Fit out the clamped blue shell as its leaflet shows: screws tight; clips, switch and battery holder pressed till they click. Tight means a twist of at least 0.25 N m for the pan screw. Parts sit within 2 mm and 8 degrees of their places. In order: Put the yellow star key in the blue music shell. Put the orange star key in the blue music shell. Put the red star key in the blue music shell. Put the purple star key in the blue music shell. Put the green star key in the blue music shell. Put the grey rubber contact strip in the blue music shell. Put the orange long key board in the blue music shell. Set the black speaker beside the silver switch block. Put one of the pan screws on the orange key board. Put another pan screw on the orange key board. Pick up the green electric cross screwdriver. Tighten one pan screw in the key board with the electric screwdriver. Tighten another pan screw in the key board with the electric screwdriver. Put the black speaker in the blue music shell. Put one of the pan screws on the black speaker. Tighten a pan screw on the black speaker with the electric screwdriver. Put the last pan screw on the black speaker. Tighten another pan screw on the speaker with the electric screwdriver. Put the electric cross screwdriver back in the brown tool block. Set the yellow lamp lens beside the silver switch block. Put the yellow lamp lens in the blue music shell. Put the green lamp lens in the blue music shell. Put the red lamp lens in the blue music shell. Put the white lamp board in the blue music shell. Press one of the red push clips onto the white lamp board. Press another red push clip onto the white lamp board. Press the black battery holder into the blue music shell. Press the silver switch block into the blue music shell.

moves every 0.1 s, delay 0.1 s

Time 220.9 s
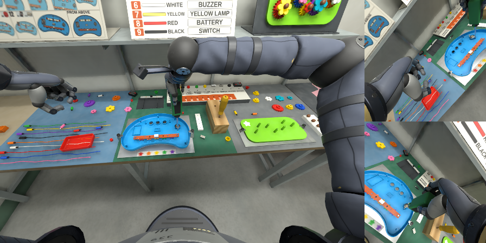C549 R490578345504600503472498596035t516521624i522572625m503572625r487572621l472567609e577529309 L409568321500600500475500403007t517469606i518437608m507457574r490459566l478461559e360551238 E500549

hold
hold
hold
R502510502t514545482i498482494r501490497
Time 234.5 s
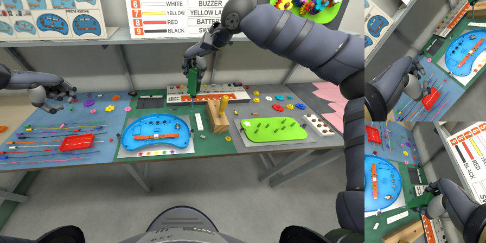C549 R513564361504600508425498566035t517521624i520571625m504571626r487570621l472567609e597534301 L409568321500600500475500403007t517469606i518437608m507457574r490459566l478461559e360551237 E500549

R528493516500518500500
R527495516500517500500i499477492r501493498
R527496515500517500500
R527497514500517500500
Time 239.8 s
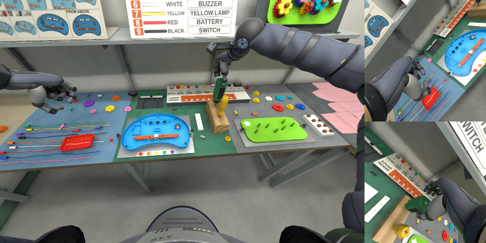C549 R542573377509600503483499598062t515508625i521586626m504586626r487586621l472588609e602535298 L409567321500600500475500403007t517469606i518437608m507457574r490459566l478461559e360551237 E500549

R502488483500505501500
R504492471500508501500e513491487
R505497462500511501500e516491484
R505503457499512502500
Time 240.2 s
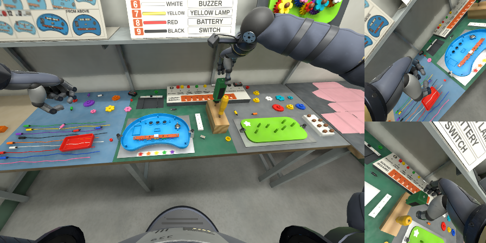C549 R543569366508600502494498600062t515508625i521586626m504586626r487586621l472588609e606531293 L409567321500600500475500403007t517469606i518437608m507457574r490459566l478461559e360551237 E500549

R505509455499512502500
R505512456499512502500
R505518458499513502500
R504523461499513501500e510504492
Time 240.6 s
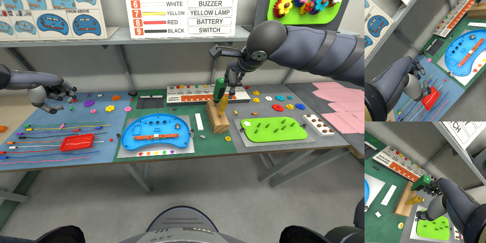C549 R544573349505600501510499600062t515508625i521586626m504586626r487586621l472588609e612532288 L409567321500600500475500403007t517469606i518437608m507457574r490459566l478461559e360551237 E500549

R504530466499512501500e507506495
R503535472500512502500e505509498
R502541478500512502500
R501544483499512501500
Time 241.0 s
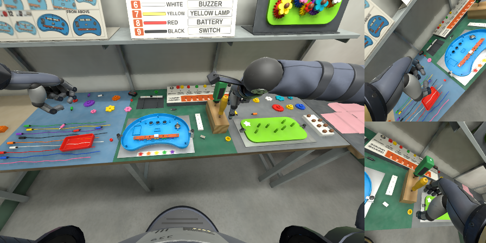C549 R546589334502600501530499595062t515508625i521586626m504586626r487586621l472588609e615537286 L409567321500600500475500403007t517469606i518437608m507457574r490459566l478461559e360551237 E500549

R500542488499511501500
R500537493500510501500
R501529497500508501500
R501521498500506501500
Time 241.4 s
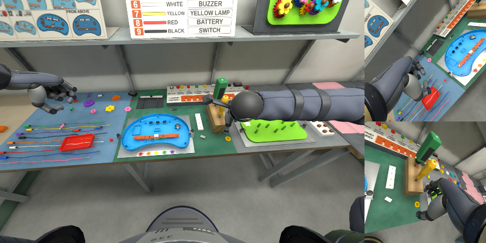C549 R546604331501600500543500590062t515508625i521586626m504586626r487586621l472588609e614543289 L409568321500600500475500403007t517469606i518437608m507457574r490459566l478461559e360551237 E500549

R501513499e497504503
R500507500500502500500
R500503501
hold
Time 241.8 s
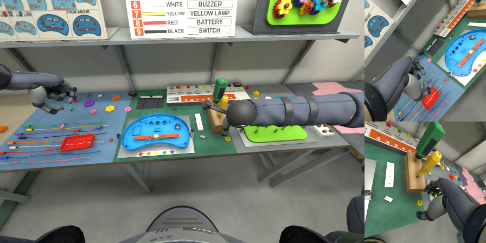C549 R546609331500600500547500588062t515508625i521586626m504586626r487586621l472588609e612546291 L409568321500600500475500403007t517469606i518437608m507457574r490459566l478461559e360551237 E500549

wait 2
Rt500499500i500501500
Rt500495500i501506500m501503500r500493499l501499500
Rt500488500i502511500m501510500r501473490l503482500
Rt500483499i503517499m502516500r502456466l506461488
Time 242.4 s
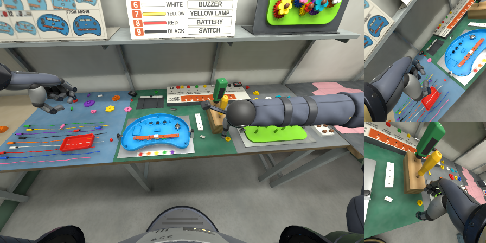C549 R546609331500600500547500588072t515504625i522591626m504589626r488576619l473583610e612546291 L409568321500600500475500403007t517469606i518437608m507457574r490459566l478461559e360551237 E500549

Rt500484498i502512499m502517499r502463450l506454463
Ri501508499r501482458l503471453
Ri500503499r501497481l501491464
Rm500502500
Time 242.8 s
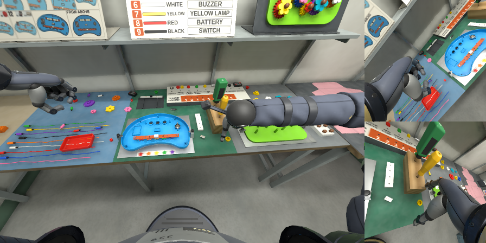C549 R546609331500600500547500588096t515488623i524604625m506605625r489540571l478538569e612546291 L409568321500600500475500403007t517469606i518437608m507457574r490459566l478461559e360551237 E500549

Rr501500498
Rr500501496l501500498
hold
R500498498500501500500t500512501i500488501m500492500
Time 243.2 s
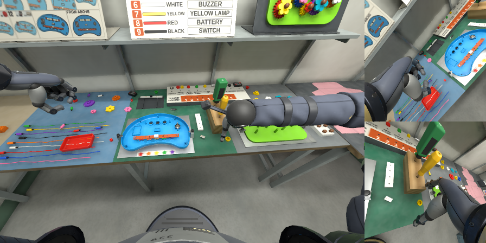C549 R546609331500600500547500588096t515488623i523605624m506607625r490540567l479539560e612546291 L409568321500600500475500403007t517469606i518437608m507457574r490459566l478461559e360551237 E500549

R498495494500503500500t500517501i500484501m500488500
R498498489501506500500i500486501m500488500
R499509484500510500500t500513500i500488500m500488500
R503519487500512500500t500514500i500488500m500488500
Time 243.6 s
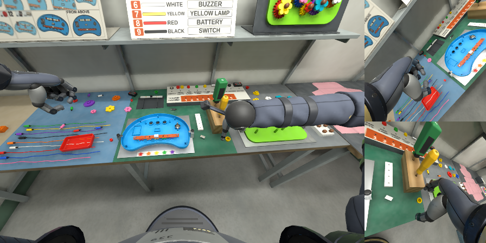C549 R546610326500600501555500584070t515505624i523588626m506593625r490540566l479539560e610547293 L409568321500600500475500403007t517469606i518437608m507457574r490459566l478461559e360551237 E500549

R510521499500512500500t500514500i500489500m500488500
R515521510500509500500t500512500i500488500m500488500
R518523517500505500500t500508500i500495500m500488500e506507495
R517524517t500502500i500495500m500490500
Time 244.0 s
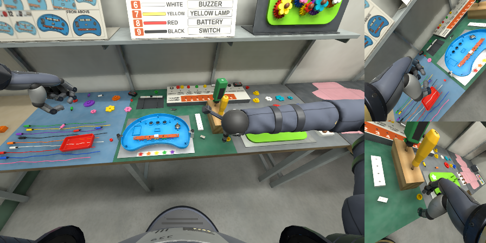C549 R550618328500600501565500576043t515519624i523575625m506580625r490540566l479539560e610551293 L409568321500600500475500403007t517469606i518437608m507457574r490459566l478461559e360551237 E500549

R512519512t500502500i500497500m500495500
R506514506t501502500m500499500
R502510502t502515497i500491498m500494498r500500498l500500498
R501506500t500502500i500498500m500498500r500500499l500500499
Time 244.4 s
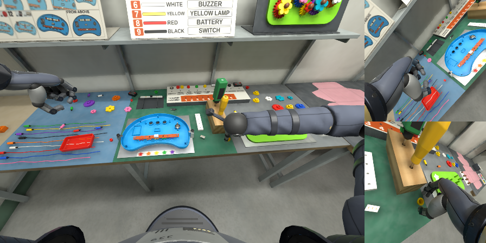C549 R555626333500600501566500576031t515525624i523570625m506572625r490540566l479539559e612554292 L409568321500600500475500403007t517469606i518437608m507457574r490459566l478461559e360551237 E500549

R500502500t500498500i500501500m500500501l500500501
Rm500502501r500500501l500500501
Rt500496501i500503500
hold
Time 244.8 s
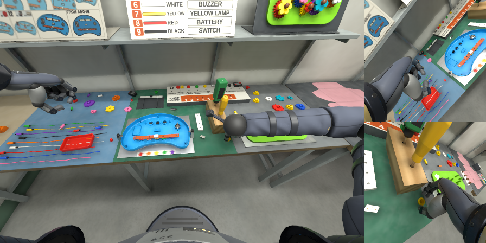C549 R555626333500600501566499576034t515522624i523571625m506571625r490540566l479539560e612555292 L409568321500600500475500403007t517469606i518437608m507457574r490459566l478461559e360551237 E500549

hold
R501501499
R501503499
R501505500499500500500
R501506500
R500505500
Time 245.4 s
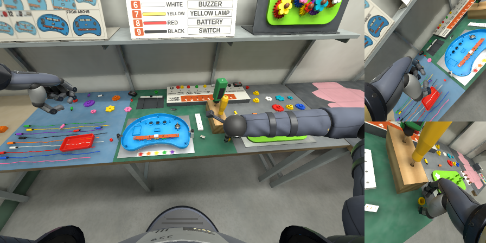C549 R555628332500600500566500576034t515522625i523572625m506571625r490540566l479539560e612555292 L409568321500600500475500403007t517469606i518437608m507457574r490459566l478461559e360551237 E500549

R500504500
hold
hold
hold
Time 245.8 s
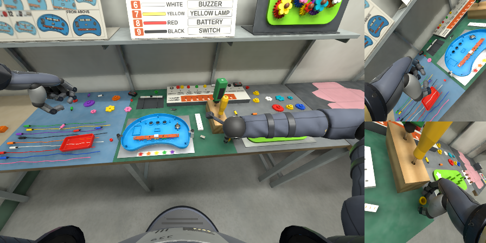C549 R555629332500600500566500576034t515522625i523572625m506571625r490540566l479539560e612556292 L409568321500600500475500403007t517469606i518437608m507457574r490459566l478461559e360551237 E500549

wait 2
Rt500506500i500496500m500495500
hold
Rt500506500i500496500m500495500
Rt500505500i500496500m500495500
Ri500496500
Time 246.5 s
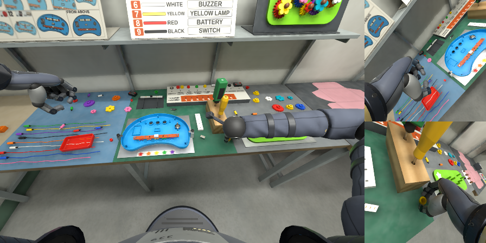C549 R555629332500600500565500576022t515529625i523567625m506565625r490540566l479539560e612556292 L409568321500600500475500403007t517469606i518437608m507457574r490459566l478461559e360551237 E500549

Rt499500500i500496500m500499500
R500497500t500504499i500500499m500499499r500500499
R499490500t500506498m500498499r500500497l500500498
R494483496t501507498i500499500m500497499
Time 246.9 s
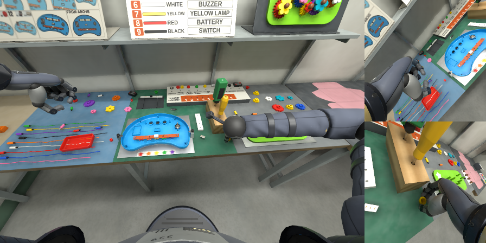C549 R555628332500600500565500576020t515530625i524566625m506564625r490540565l479539559e612556292 L409568321500600500475500403007t517469606i518437608m507457574r490459566l478461559e360551237 E500549

R486478490t500505499r500500497l501500497e493489507
R475475484r500501498e484488514 Le500501500
R465473481r500501498l500501498e474490521
R459475480500497500500r500501498e467483524
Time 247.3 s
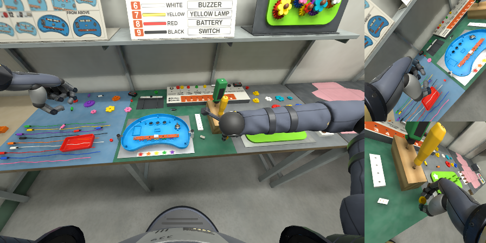C549 R547619328500600500566500576020t515530624i524566626m506564625r490541562l479539556e609552295 L409568321500600500475500403007t517469606i518437608m507457574r490459566l478461559e359551237 E500549

R458477484500493500500t501505499m500497499l500501498e464478523
R458483490500488500500t501506499i499497499e467487519
R458488498499484500500r500501499
R460494506499482500500r500501499l500500499
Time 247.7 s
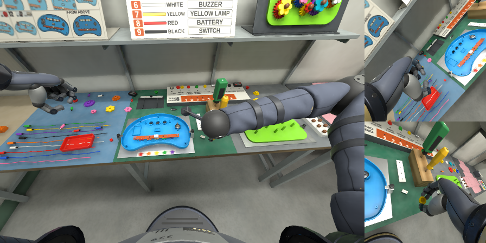C549 R529610322500600501555499583019t516530625i524565625m506564625r490541560l479540554e595545304 L409568321500600500475500403007t517469606i518437608m507457574r490459566l478461559e360551237 E500549

R461497514500481500500t500504499i500498500
R462500518500480500500t499496501m500501501r500499502l500499502
R502500499500501500500
hold
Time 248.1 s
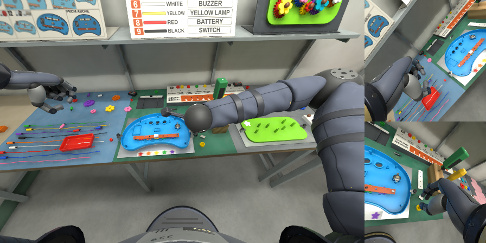C549 R516609326501600500537500593015t516532624i523563625m506562625r490541561l478540556e586545308 L409567320500600500475500403007t517469606i518437608m507457574r490459566l478461559e360551237 E500549

Rr500500502l500500502
hold
Rr500500502l500500502
Rr500500502
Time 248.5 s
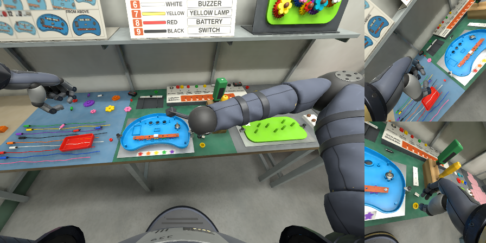C549 R519609325501600500541500591017t515531625i523563625m506562625r490541563l478539558e587545308 L409567321500600500475500403007t517469606i518437608m507457574r490459566l478461559e360551237 E500549

Rl500500502 Lt501501503i499498504m500500502
Rr500500502l501500501 Lt501510512i498488513m499498516
Rr500499501l501500501 Lt500525518i501472518m498481539
Lt498537514i505463512m497452547
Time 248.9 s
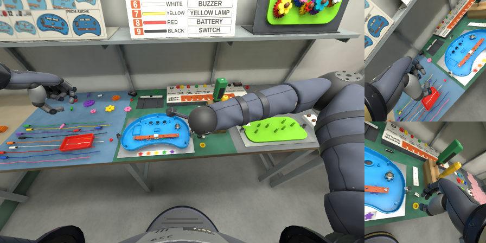C549 R519609325500600500541500591017t515531625i523563625m506562625r490541566l479539559e587545308 L409567321500600500475500403024t518479618i516424621m505455592r490459566l478461559e360551237 E500549

Lt498532506i506471503m498442534
Lt498520499i505486498m502459512
Li503496499m503477501
hold
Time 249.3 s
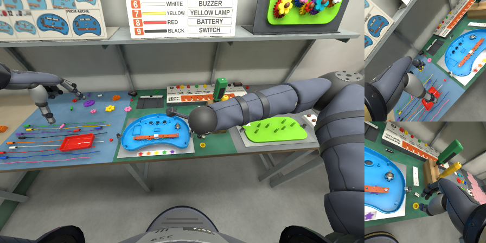C549 R519609325501600500541500591017t515531625i523563625m506562625r490540566l479539559e587545308 L409567321500600500475500403096t516510624i522398625m505401625r490459566l478461559e360551237 E500549

hold
Lt500501500
hold
L501500500t500492502i500503501m500503500
R505497501500498500500 L506501501t500483502i500512501m500512500
R511494502500495500500e516493492 L513502502t500484501
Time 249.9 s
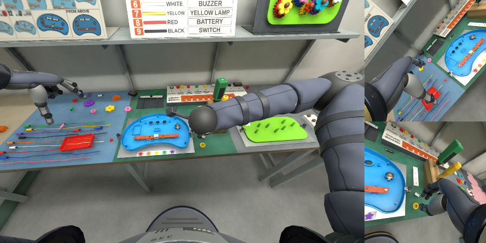C549 R519609325501600500540500591017t515531625i523563625m506562625r490540566l479539559e588545308 L409567321500600500475500403096t515509624i524396625m506395626r490459566l478461559e360551238 E500549

R520490503500492500500e527489485 L524504503500499500500t500489500i500511500m500511500
R527487504500489500500 L534506504t500490500i500510500m500511500
R534482507500485501500 L541508506t500487500i500511500m500512500
R538479508500483501500 L546508507500499500500t500486500i500511500m500512500
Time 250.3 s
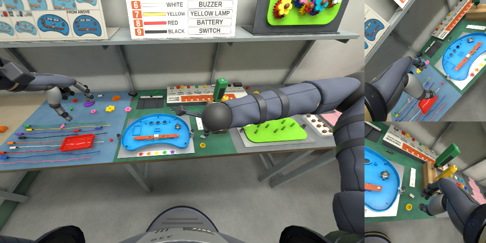C549 R528604326501600500528500596017t515531625i523563625m506562625r490540566l479539559e604542298 L420570322500600500476500403065t515492625i524412626m506411626r490459566l478461559e361553249 E500549

R540478508500483500500 L550509507t500489500i500510500m500512500
R540479507500483500500 L551509507500499500500t500497500i500511500m500512500
R540480506500483500500 L551510506500498500500i500501500m500502500r500500499
R540480504500483500500 L551510505t500500499i500503500m500502500r500501500
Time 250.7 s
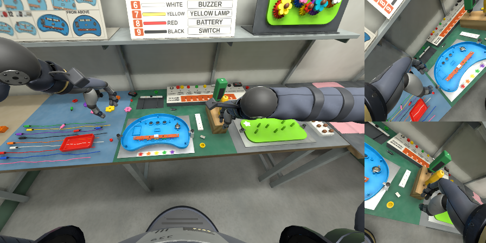C549 R543596329500600500506500600017t515531625i523563625m506562625r490540566l479539559e620541282 L439573325500600500477500403041t515480625i524424626m506424626r490459566l478461559e366555266 E500549

R540480502500483500500 L550512505t500499499i500502499m500502499e531503548
R539479499500484500500e522508452 L549514504500499500500r500500499l500500499e535501544
R539476497500489500500e517506457 L548516503t500501500i500501500m500501500r499500500l501500500
R540473494500494500500e513506461 L548518503501499500500t500499500i500501500r500500499
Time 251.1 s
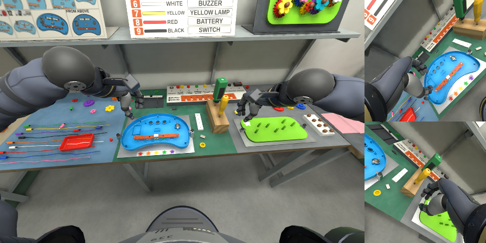C549 R562585330500600500479500598017t515531625i523563625m506562625r490540566l479539559e633545256 L463579327500600499479499402037t515480624i524428625m506428625r490460565l478461559e384556291 E500549

R540474490500497500500 L547520502m500501500r500500501l500500501
R539474487 L547520500500499500500i500501500
R535477485 L546522498500499500500r500500499l500500499
R530480484 L545524497r500500501l501500500
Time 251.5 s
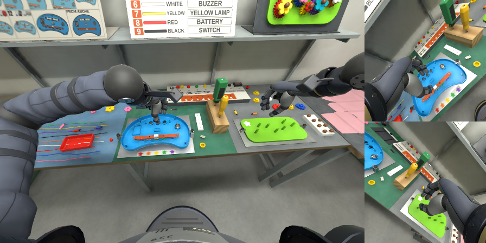C549 R579574325499600501475499597017t515531625i523563625m506563625r490540566l479539559e637549242 L483588328500600499481499402036t515479624i524428625m506428625r490460566l478461560e402560305 E500549

R522485486 L544527496t500499500r500500499l500500499
R515489489 L543530496l500500499e540512515
R510493494 L541531496i500501500r500499498
R505495497 L540531496r500500501l500500501
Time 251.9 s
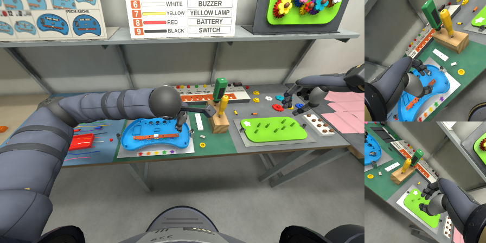C549 R588568320499600501475499597017t515531625i523563625m506563625r490540566l479539559e637551236 L502599326499600500481500402035t515478624i524428625m506428625r490460565l479461558e420565312 E500549

R502498499 L537533495t500499500r499500500l501500500
L534534495m500501500
L528533496r500500499
L521531497m500500501r500500501l500500501
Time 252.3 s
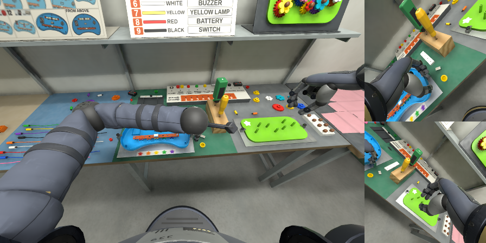C549 R589567320500600500475500597017t515531625i523563625m506563625r490540566l479539559e637551236 L518613324499600500481499402034t515478624i524429625m506429625r490460565l479461558e434574312 E500549

L513527498e512512497
L506521499e506508497
L502514499e502506498
L500509499m500500499
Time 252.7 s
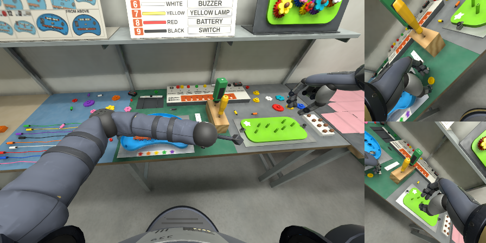C549 R589568320500600500475500597017t515531625i523563625m506563625r490540566l479539559e637552236 L523625323499600500481500402034t515478624i524429625m506428626r490460566l479461559e438579311 E500549

hold
hold
hold
hold
hold
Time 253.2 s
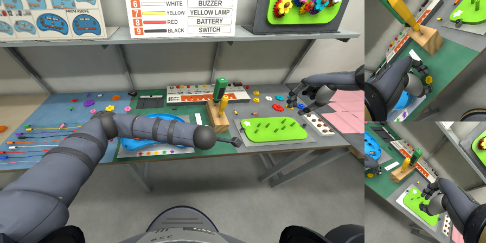C549 R589567320500600500475500597017t515531625i523563625m506563625r490540566l479539559e637551236 L523626323500600500481500402034t515478624i524429625m506429625r490460566l479461559e438579311 E500549

L499501501500499500500
L498503501
L498505501
L499506500
L500506500
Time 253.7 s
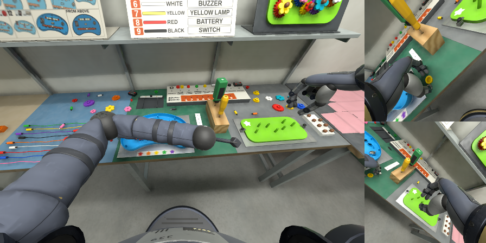C549 R589567320500600500475500597017t515531625i523563625m506563625r490540566l479539559e637551236 L522628324500600500482500402034t515478624i524429625m506429625r490460566l479461559e437580311 E500549

L500505500
L500503500
hold
hold
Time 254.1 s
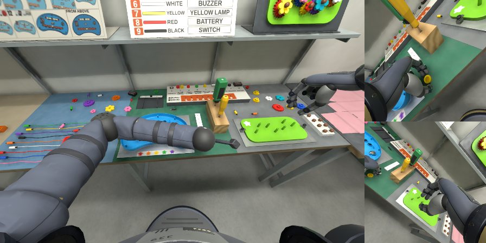C549 R589568320500600500475500597017t515531625i523563625m506563625r490540566l479539559e637551236 L522629324500600500482500402034t515478624i524429625m506429625r490460566l479461559e437581311 E500549

hold
hold
L500501499
hold
L501501499
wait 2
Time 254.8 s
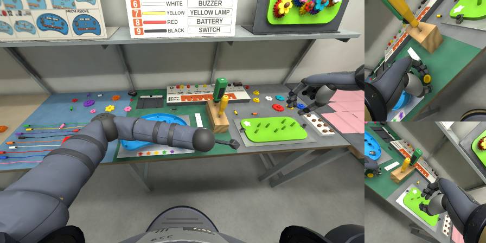C549 R589567320500600500475500597017t515531625i523563625m506563625r490540566l479539559e637551236 L523630323500600500482500402034t515478624i524429625m506429625r490460566l479461559e438581311 E500549

hold
Lt500496500i500505500m500504500
hold
Li500505500m500504500
Lt499497500i500505500m500504500
